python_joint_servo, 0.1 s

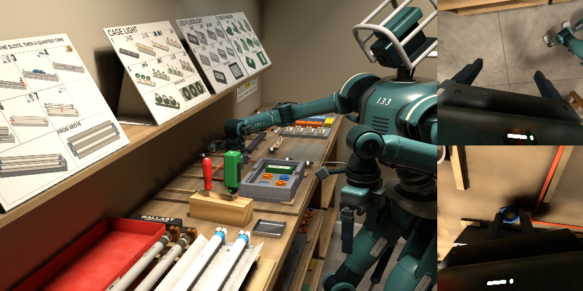R joints 66 41 -69 86 -108 94 49, 516 -231 31, 0 0 -100, -13 -99 0, 34. L joints 72 80 -55 89 -94 107 -42, 406 517 183, -1 0 -100, -75 -66 0, 110. Torso joints 404. Base. Camera 854 1396 675, -16 -94 -29, -98 18 -2
right.servo_j([1.157, 0.708, -1.204, 1.508, -1.891, 1.635, 0.857])
right.gripper.move(0.034)
left.servo_j([1.248, 1.403, -0.968, 1.550, -1.634, 1.860, -0.727])
left.gripper.move(0.110)
torso.move(0.404)
base.move(0.000, 0.000, 0.000)

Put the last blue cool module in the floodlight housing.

right.servo_j([1.157, 0.709, -1.204, 1.509, -1.891, 1.635, 0.858])
right.gripper.move(0.000)
